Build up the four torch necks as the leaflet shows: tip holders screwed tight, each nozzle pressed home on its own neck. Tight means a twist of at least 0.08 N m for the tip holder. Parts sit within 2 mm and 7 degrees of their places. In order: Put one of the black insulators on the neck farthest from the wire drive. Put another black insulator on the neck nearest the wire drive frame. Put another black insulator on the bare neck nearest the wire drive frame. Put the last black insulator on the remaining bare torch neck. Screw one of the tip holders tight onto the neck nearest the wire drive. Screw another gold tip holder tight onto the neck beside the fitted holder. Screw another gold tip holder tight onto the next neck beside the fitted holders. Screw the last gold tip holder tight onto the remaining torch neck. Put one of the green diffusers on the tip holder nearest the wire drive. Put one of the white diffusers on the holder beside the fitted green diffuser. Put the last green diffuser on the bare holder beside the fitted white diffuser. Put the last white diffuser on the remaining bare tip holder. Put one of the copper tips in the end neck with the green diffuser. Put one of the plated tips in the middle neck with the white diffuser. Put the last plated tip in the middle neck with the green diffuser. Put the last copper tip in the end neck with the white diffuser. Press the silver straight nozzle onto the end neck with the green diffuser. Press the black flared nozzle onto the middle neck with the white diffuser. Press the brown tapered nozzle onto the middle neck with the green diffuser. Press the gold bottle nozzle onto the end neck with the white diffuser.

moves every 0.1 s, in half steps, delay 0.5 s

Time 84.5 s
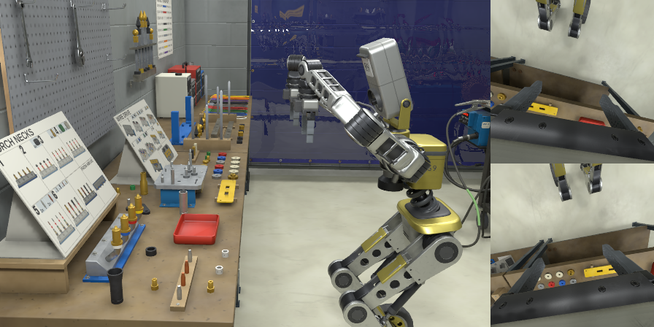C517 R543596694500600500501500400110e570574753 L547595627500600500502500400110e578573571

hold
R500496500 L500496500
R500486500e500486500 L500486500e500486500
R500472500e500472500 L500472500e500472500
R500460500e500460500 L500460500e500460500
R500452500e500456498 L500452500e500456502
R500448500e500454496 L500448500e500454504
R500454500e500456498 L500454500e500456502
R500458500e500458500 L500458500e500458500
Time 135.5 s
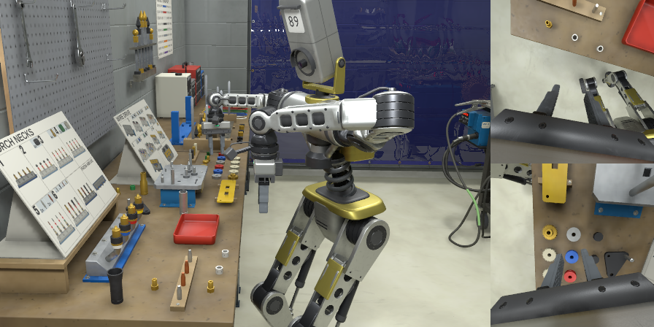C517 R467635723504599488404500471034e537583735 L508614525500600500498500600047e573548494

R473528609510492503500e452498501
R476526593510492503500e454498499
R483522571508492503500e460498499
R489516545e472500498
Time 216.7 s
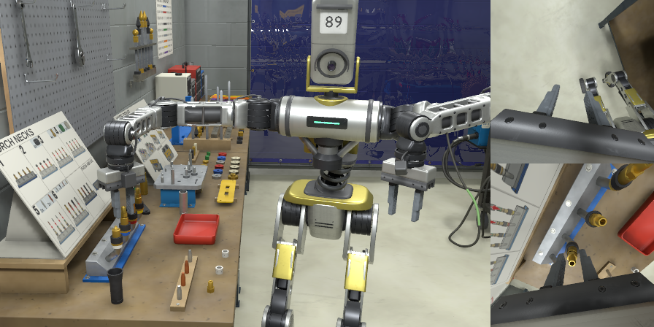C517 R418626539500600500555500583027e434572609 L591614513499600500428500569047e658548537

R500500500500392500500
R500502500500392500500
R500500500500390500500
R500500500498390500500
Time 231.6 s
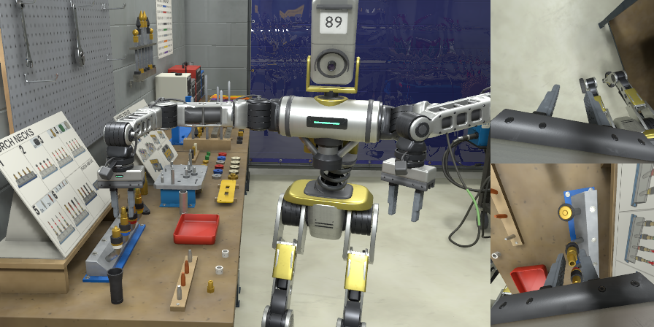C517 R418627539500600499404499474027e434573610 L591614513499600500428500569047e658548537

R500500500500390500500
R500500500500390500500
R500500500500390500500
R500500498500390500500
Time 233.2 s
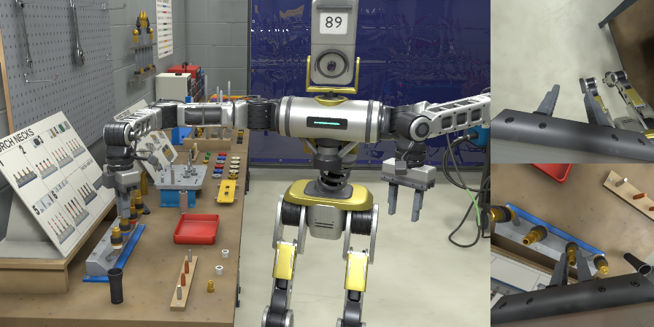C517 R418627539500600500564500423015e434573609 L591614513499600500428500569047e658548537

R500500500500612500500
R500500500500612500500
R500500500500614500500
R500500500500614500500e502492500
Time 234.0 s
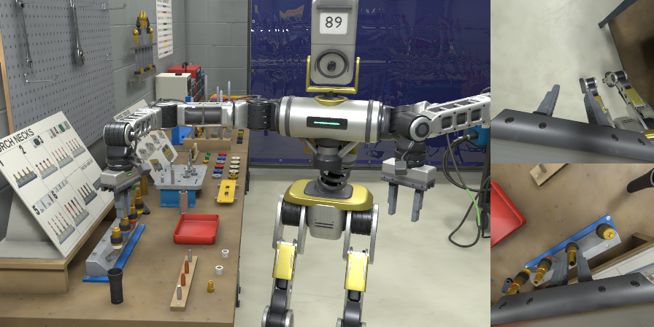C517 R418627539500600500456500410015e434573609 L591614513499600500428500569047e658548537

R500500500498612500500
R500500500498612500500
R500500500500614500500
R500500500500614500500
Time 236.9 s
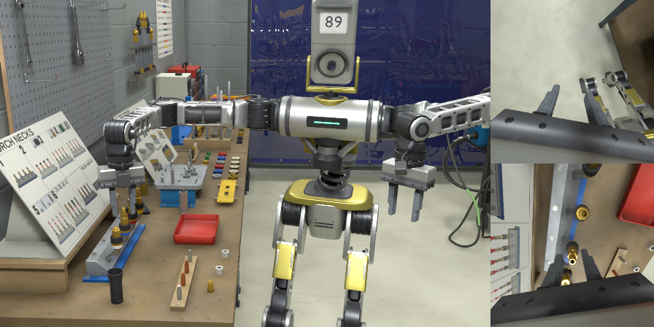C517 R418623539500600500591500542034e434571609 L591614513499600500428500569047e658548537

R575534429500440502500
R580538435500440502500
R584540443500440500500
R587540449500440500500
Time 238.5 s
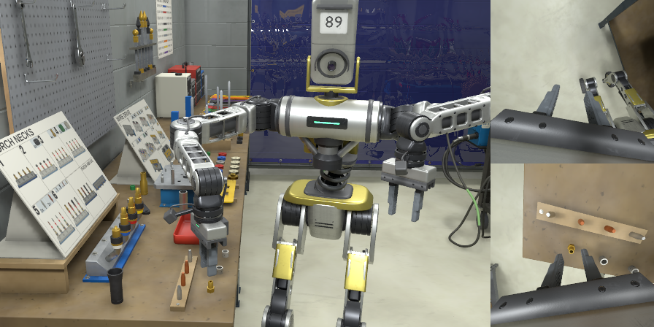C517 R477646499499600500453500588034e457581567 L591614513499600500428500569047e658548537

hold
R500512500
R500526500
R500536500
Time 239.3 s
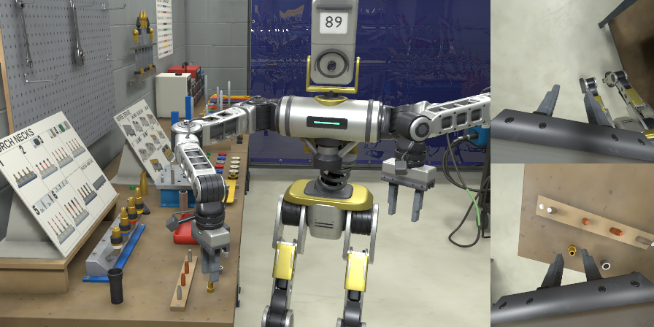C517 R477649499499600499451500587034e457582567 L591614513499600500428500569047e658548537

hold
hold
R500500500500500500466
hold
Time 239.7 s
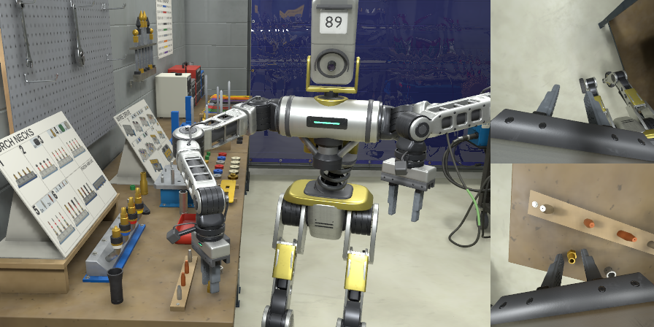C517 R477655499500600500450500587034e458585567 L591614513499600500428500569047e658548537

hold
hold
R500498500
R500488500500496500500
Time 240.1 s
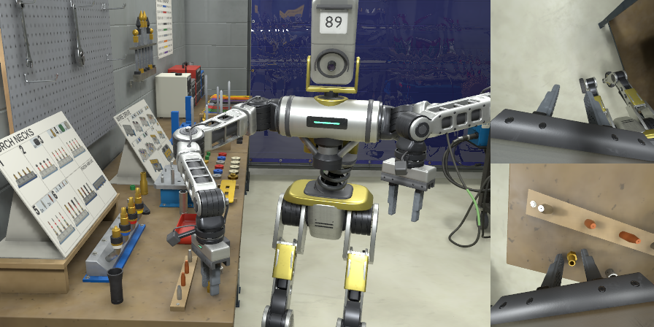C517 R477656499499600500450500587034e458585567 L591614513499600500428500569047e658548537

R498476500500492500500
R490462503500482500500
R482454507500474500500
R473454510500470500500
R469462512500472500500
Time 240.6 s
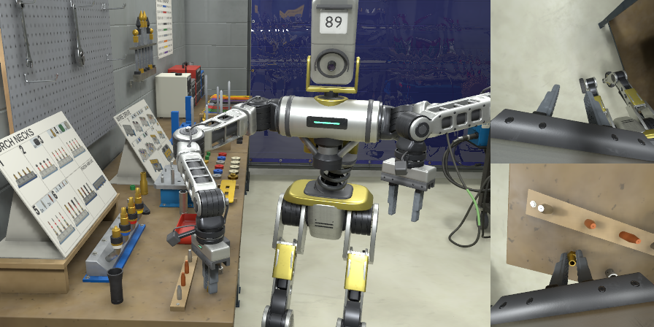C517 R477656499499600500450500587015e458585567 L591614513499600500428500569047e658548537

R473476510500480500500
R482488507500488500500
hold
R498498500500498500500
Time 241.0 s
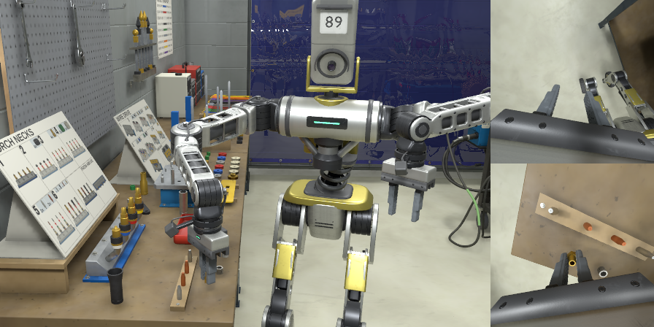C517 R474648500499600499438500578015e455581569 L591614513499600500428500569047e658548537

hold
hold
R484492505
R465482512
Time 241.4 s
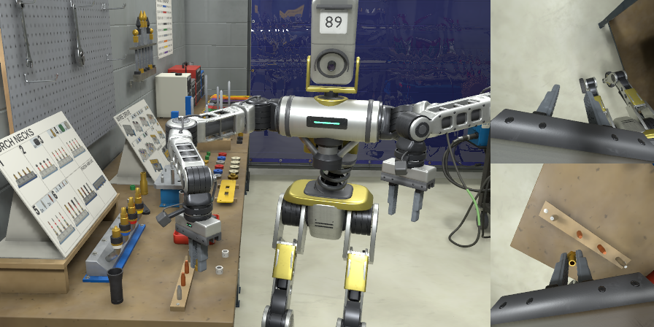C517 R470643502500600499428500570015e453579572 L591614513499600500428500569047e658548537

R442470522
R430464528
R432464526502496500500
R445470521502490500500
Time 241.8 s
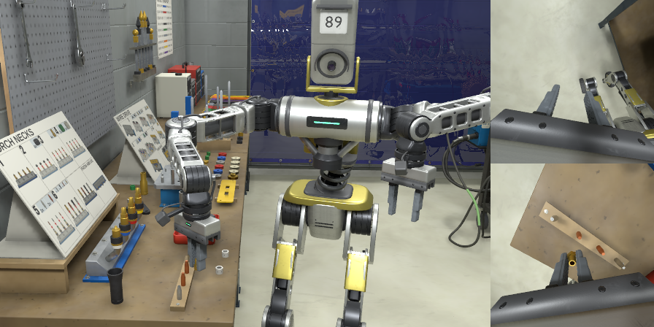C517 R468643502499600499428500569015e452579572 L591614513499600500428500569047e658548537

R455476517500480500500
R459480515500470500500
R461480514500466500500
R463480512500464500500
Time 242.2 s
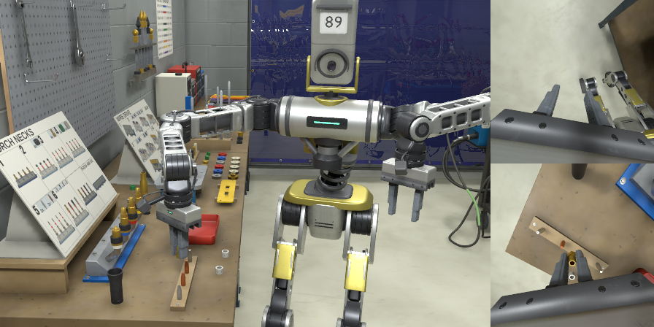C517 R455636507500600499427500568015e447576579 L591614513499600500428500569047e658548537

R463480514500464500500
R463480514500464500500
R463480514500464500500
R463480514500464502500
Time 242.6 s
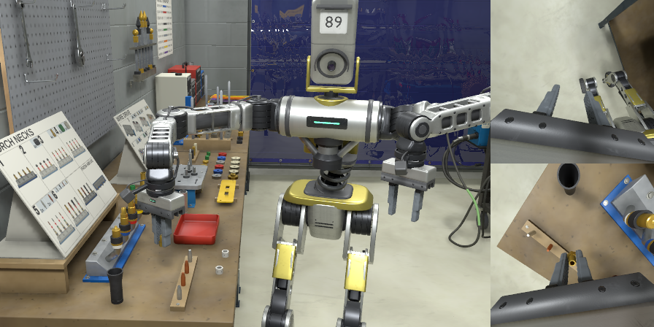C517 R446631510500600499415500553015e444574582 L591614513499600500428500569047e658548537

R463480514500464502500
R463480514500464500500
R463480514500464500500
R461480514500464500500
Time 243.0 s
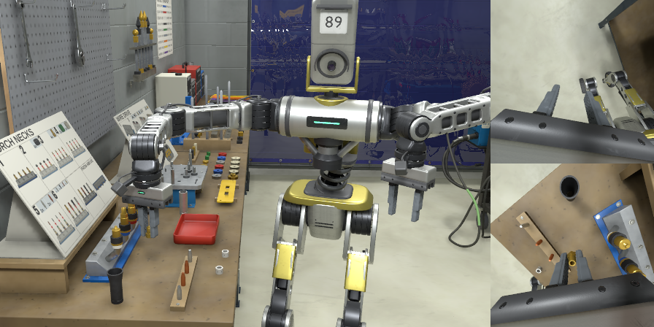C517 R438627513500600499404501528015e442572585 L591614513499600500428500569047e658548537

R463480514500464500500
R463482514500464500500
R463484514500464502500
R463488514500464502500
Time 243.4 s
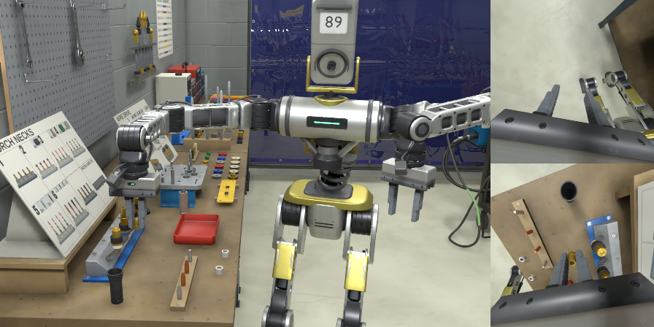C517 R430622516500600499400500502015e441571587 L591614513499600500428500569047e658548537

R473506510500466500500
R484522505500472500500
R492522501502484500500
R498512500500494500500
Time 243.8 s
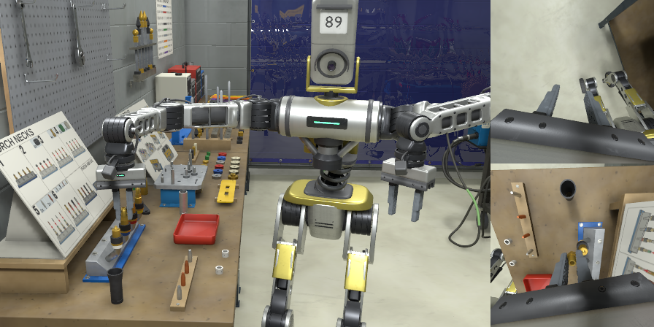C517 R422618519500600499403500475015e441570588 L591614513499600500428500569047e658548537

R502506500
hold
R500502500
hold
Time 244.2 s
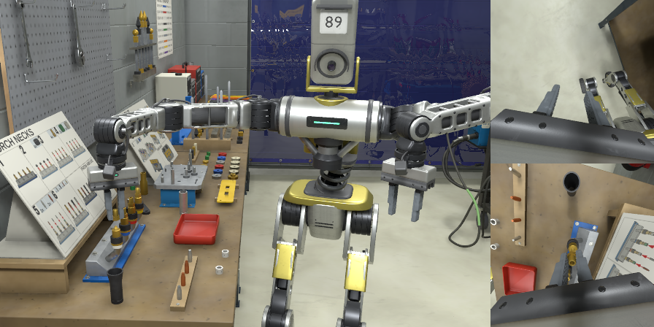C517 R418621520500600499410500457015e441571588 L591614513499600500428500569047e658548537

hold
hold
R500504500
R500508500
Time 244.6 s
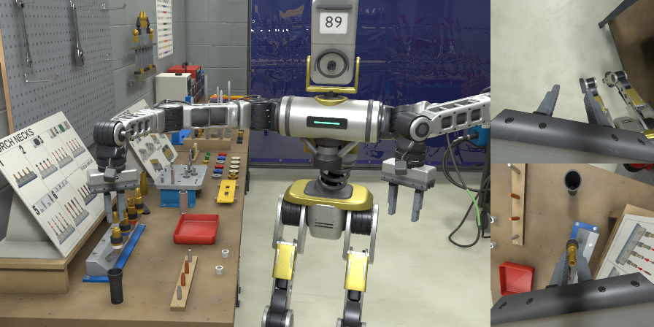C517 R418622520500600499410500456015e441571589 L591614513499600500428500569047e658548537

R500512500
R500512500
R500512500
R498512500500506500500
R498508502500544500500
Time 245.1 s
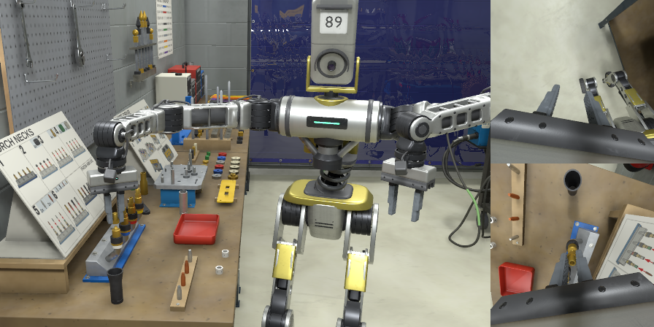C517 R418623520500600499410500456015e441571589 L591614513499600500428500569047e658548537

R500502502500584500500
R500502502500602500500e500492502
R500502500500606500500
R500502500500606500500
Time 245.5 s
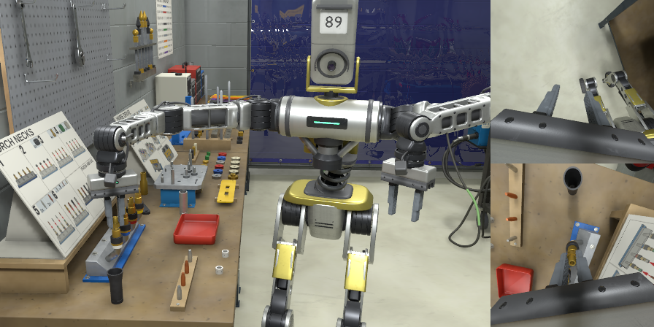C517 R418625520500600499409500458015e441572589 L591614513499600500428500569047e658548537

R500502500500606500500
R500502500500606498500
R500502500500608498500
R500502500500608500500
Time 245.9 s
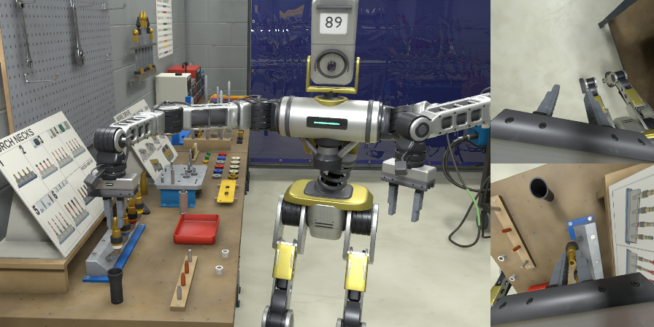C517 R418625520500600499403500524015e441572589 L591614513499600500428500569047e658549537

R500502500500606500500
R500502500500606500500
R500502500500606500500
R500502500500606500500
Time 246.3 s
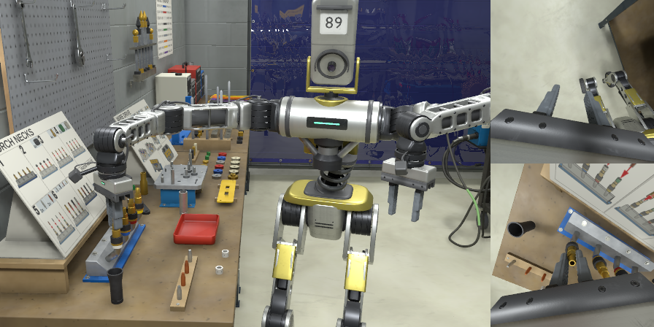C517 R418626520500600499448500586015e441572589 L591614513499600500428500569047e658549537

R500500500500608500500
R500500500500608500500
R500500500500606500500
R500500500500606500500
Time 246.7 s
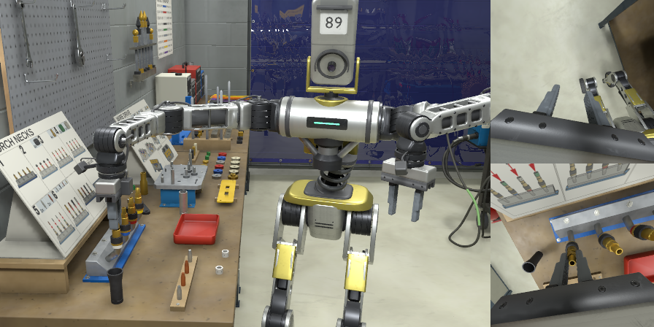C517 R418626520499600500524500597015e441572589 L591614513499600500428500569047e658549537

R500500500500600500500e500496498
R500500500498564500500
hold
hold
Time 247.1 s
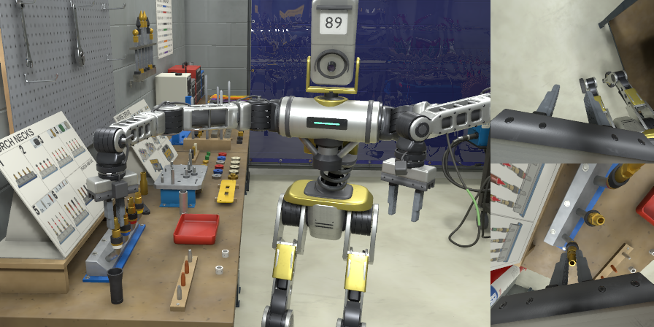C517 R418626520499600501585500552015e441572588 L591614513499600500428500569047e658549537

R500500500500500500500
R500500500500500500515
R500500500500500500512
hold
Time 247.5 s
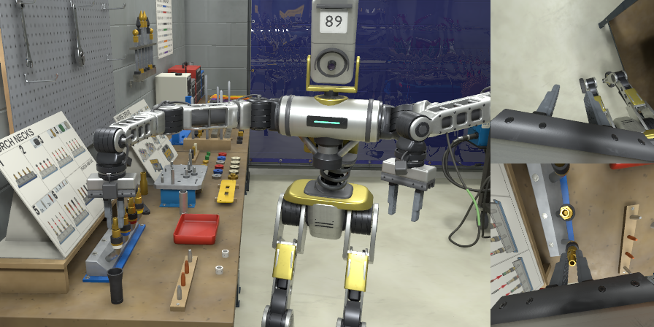C517 R418626520500600500600500507015e441572589 L591614513499600500428500569047e658548537

hold
R498500500500492500500
R500500500500456500500
R500500500500416500500
R500500500500394500500
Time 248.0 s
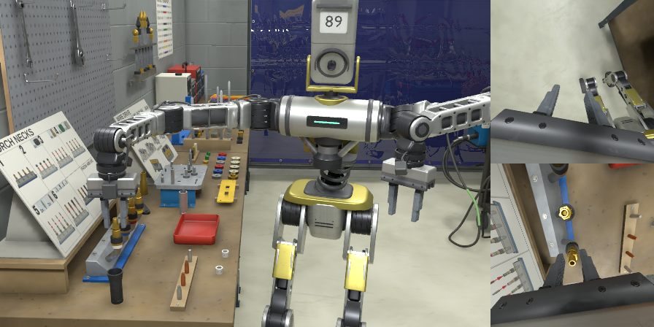C517 R418626520500600500600500507027e441572589 L591614513499600500428500569047e658548537

R500500500500390500500
R500500498500390500500
R500500498500390500500
R500502500500390500500
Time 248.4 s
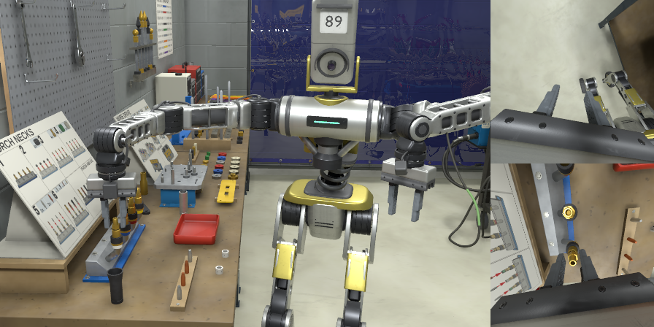C517 R418626520500600500596500528027e441572589 L591614513499600500428500569047e658548537

R502502500500392502500
R500500500500392502500
R500498500500390500500
R500498500500390500500
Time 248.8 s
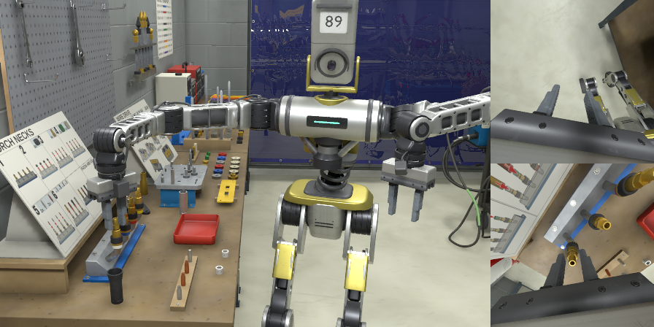C517 R418626520500600500547500589027e441572588 L591614513499600500428500569047e658548537

R500500500500390500500e502492502
R500500500500390500500
R500500500500390500500
R500500500500390500500
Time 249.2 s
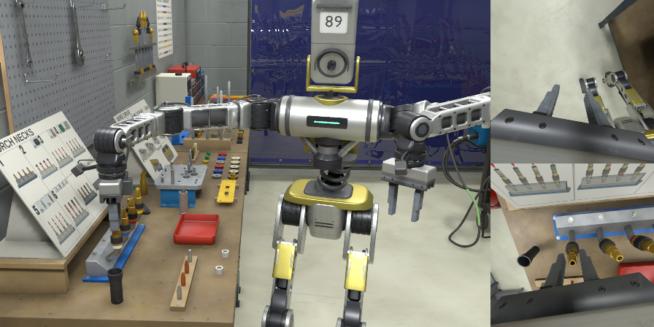C517 R417626520499600499469500595027e441573589 L591614513499600500428500569047e658548537

R500502500500390500500
R500500500500392500500
R500500500500392500500
R500500500500390500500
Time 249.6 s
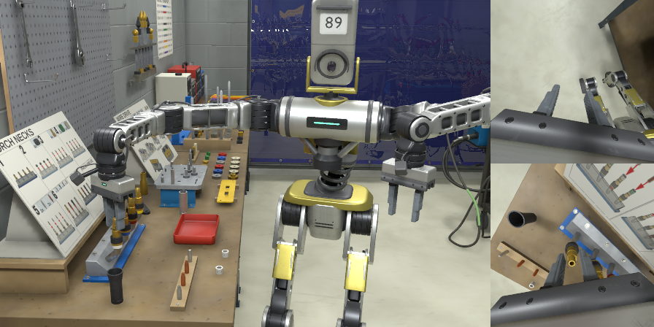C517 R418626520500600499410500543027e441572589 L591614513499600500428500569047e658549537

R500500500500390500500
R500500500500390500500
R500500500500390500500
R500500500500390500500
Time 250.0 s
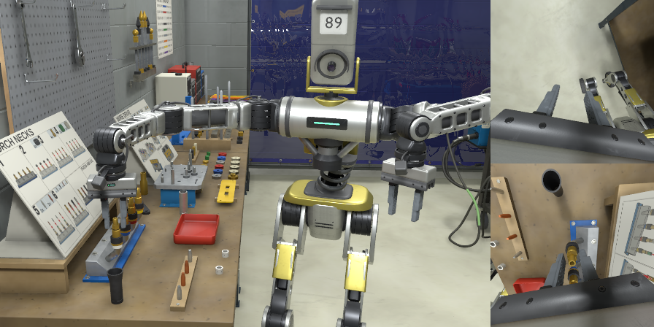C517 R418626520500600499406500465027e441572588 L591614513499600500428500569047e658549537

R500500500500390500500
R500500500500390500500
R500500500500398500500
R500500500500436500500
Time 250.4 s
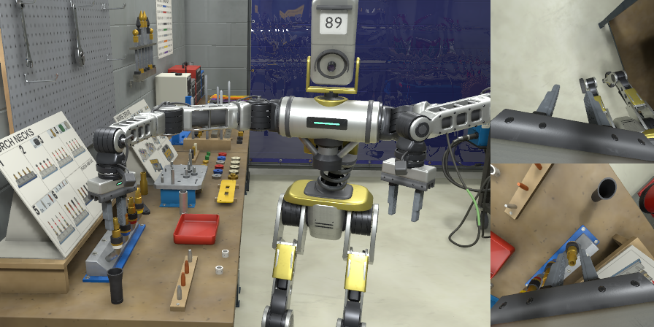C517 R418626520501600500461500408027e441573588 L591614513499600500428500569047e658549537

R500500500500476500500
hold
R500500500500500500473
hold
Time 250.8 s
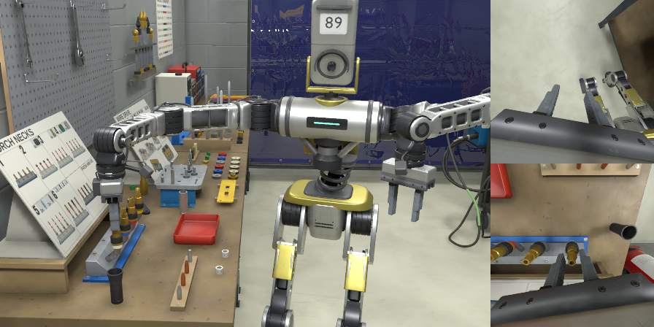C517 R418626520501600500539500408027e441573588 L591614513499600500428500569047e658549537

hold
hold
R500500500500508500500
R500500500500546500500e500494500
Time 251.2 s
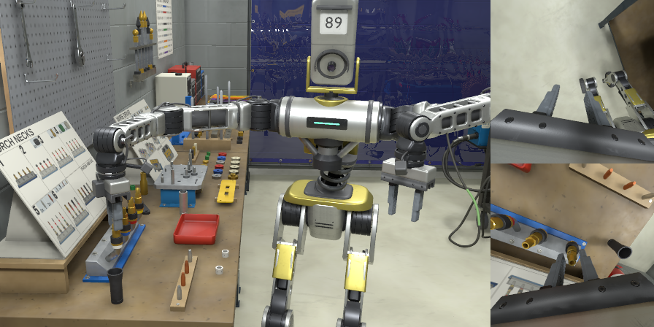C517 R418626520500600500556500417027e441573588 L591614513499600500428500569047e658549537

R500500500500586500500
R500500500500604500500
R500500500500608500500
R500500500500610500500
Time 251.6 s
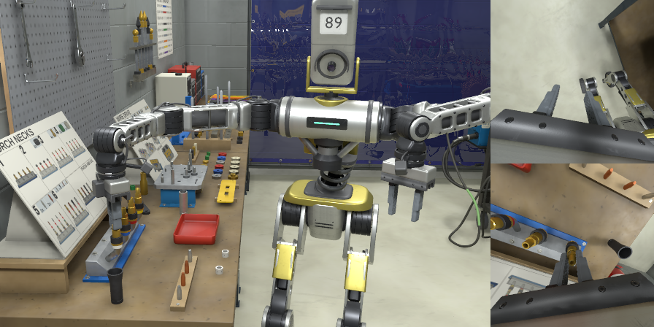C517 R418626520500600500555500417015e441573588 L591614513499600500428500569047e658549537

R500500500500610500500
R500500500500610500500
R500500500500610500500
R500500500500610500500
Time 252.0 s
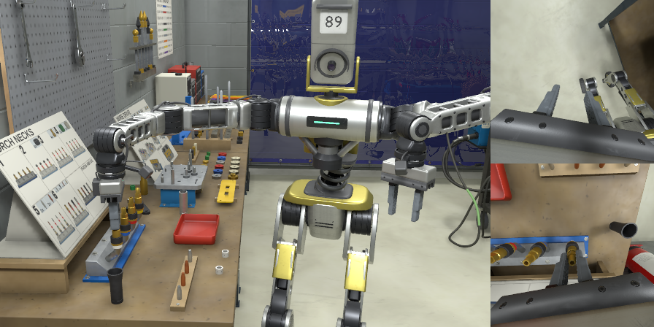C517 R418626520501600500498500400015e441572589 L591614513499600500428500569047e658548537

R500500498500610500500
R500500498500610500500e502494498
R500500498500610500500
R500500500500610500500
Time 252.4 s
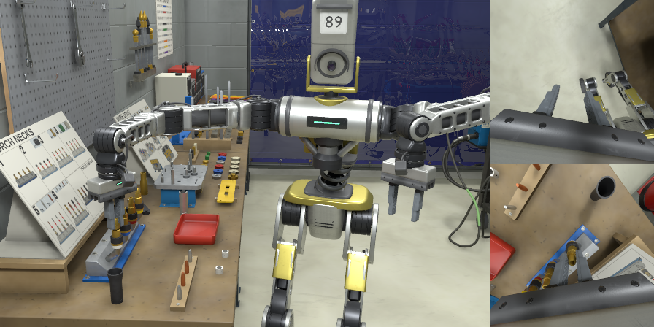C517 R418626520500600500426500433015e441573589 L591614513499600500428500569047e658548537

R500500500500608500500
R498500500500608500500
R498500500500610500500
R500500500500610500500
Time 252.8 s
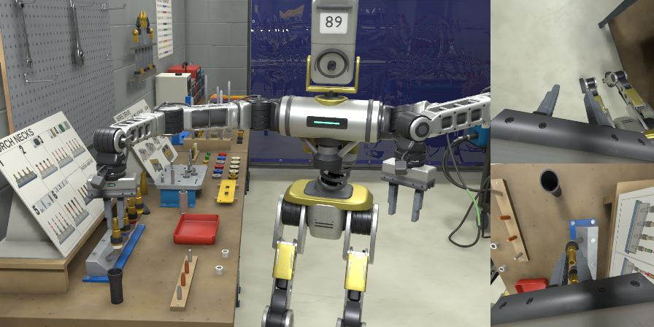C517 R418626520500600500400500507015e441572588 L591614513499600500428500569047e658548537

R500500500500610500500
R500500500500610500500
R500500500500610500500
R500500500500610500500e500494498
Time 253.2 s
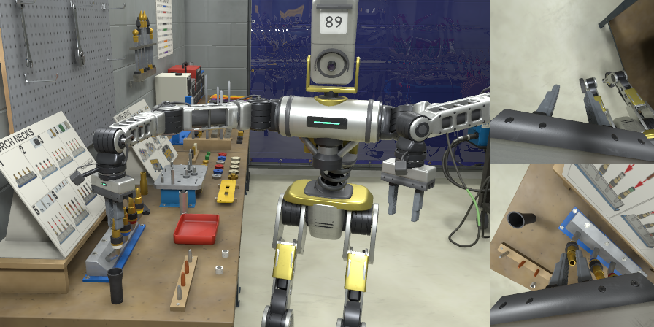C517 R418626520500600500435500576015e441572588 L591614513499600500428500569047e658548537

R500500500500610500500
R500500500500610500500
R500500500500610500500
R500500500500610500500
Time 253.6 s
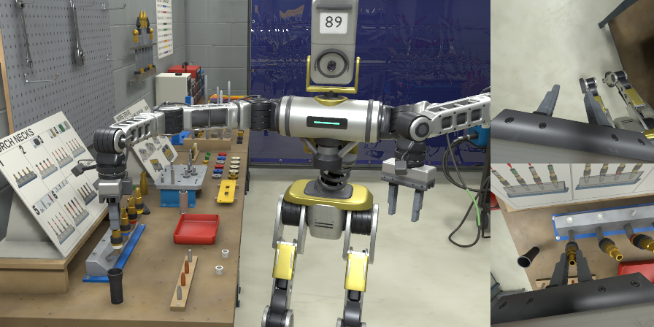C517 R418626520500600500511500599015e441573588 L591614513499600500428500569047e658548537

R500500500500602500500
R500500500500564500500
R500500500500524500500
hold
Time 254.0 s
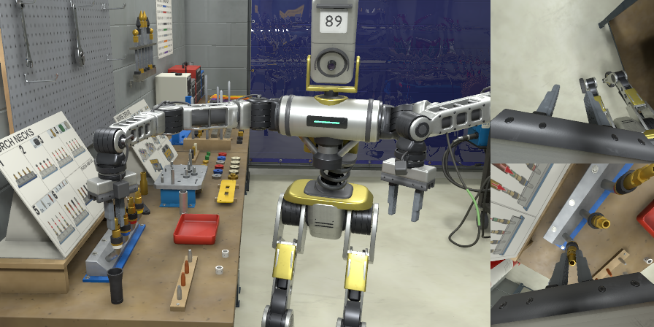C517 R418626520500600500579500561015e441572588 L591614513499600500428500569047e658548537

hold
R500500500500500500515
R500500500500500500512
hold
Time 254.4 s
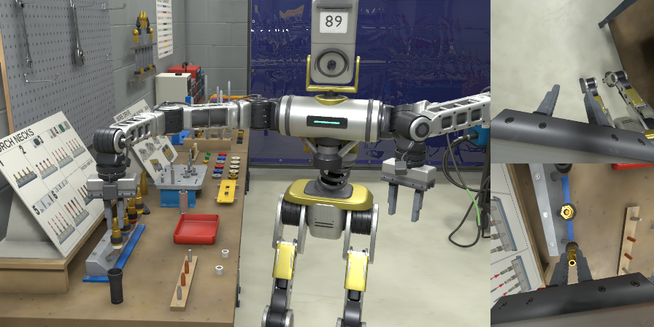C517 R418626520500600500600500507015e441572588 L591614513499600500428500569047e658548537

hold
R500500500500492500500
R500500500500456500500
R500500500500416500500
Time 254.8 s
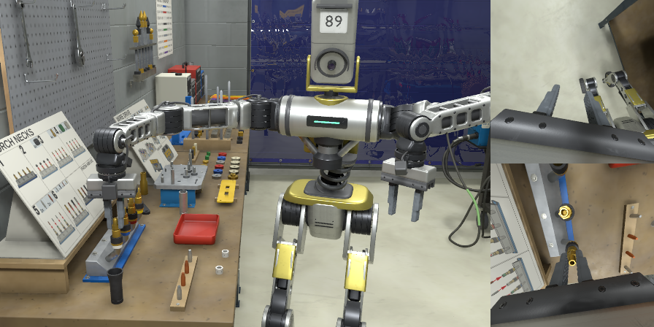C517 R418626520500600500600500506030e441572588 L591614513499600500428500569047e658548537

R500500500500394500500
R500500500500390500500
R500500500500390500500
R500500500500390500500
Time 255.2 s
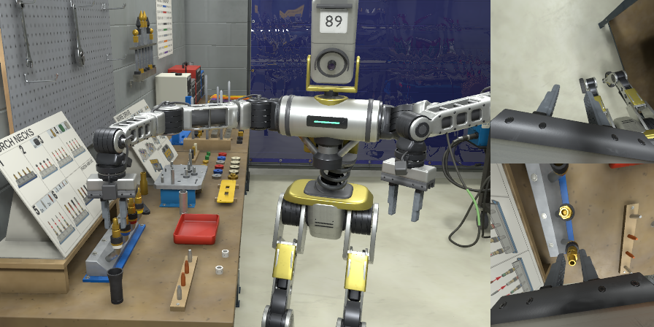C517 R418626520500600500599500512027e441572588 L591614513499600500428500569047e658548537

R500500500500390500500
R500500500500390500500
R500500500500390500500e500492502 Le500500502
R500498500500392500500
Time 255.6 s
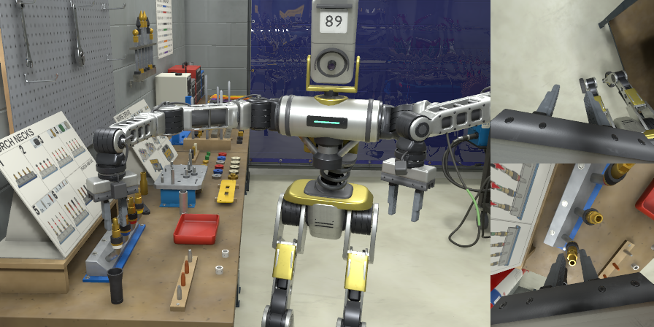C517 R418626520500600500563500577027e441572588 L591614513499600500428500569047e658548537

R500498500498392500500
R500500500498390500500
R498500500500390502500
R500500500500390502500
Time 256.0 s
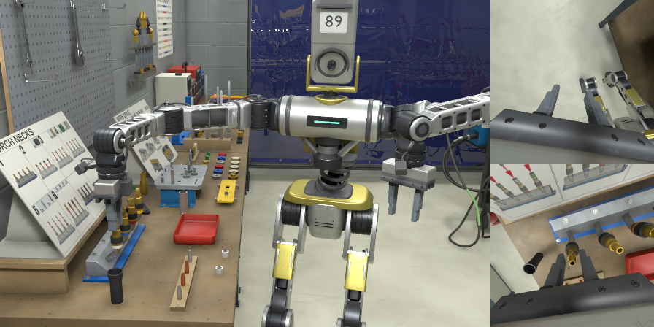C517 R418626520500600500498500600027e441573588 L591614513499600500428500569047e658548537

R500500500500390500500
R500500500500390500500
R500500500500390500500
R500500500500390500500
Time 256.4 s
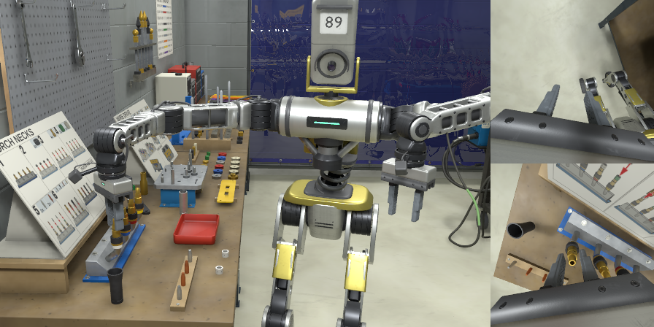C517 R418626520500600499420500560027e441572589 L591614513499600500428500569047e658548537

R498500502500392500500
R500500500500392500500
R500500500500390500500
R500500500500390500500
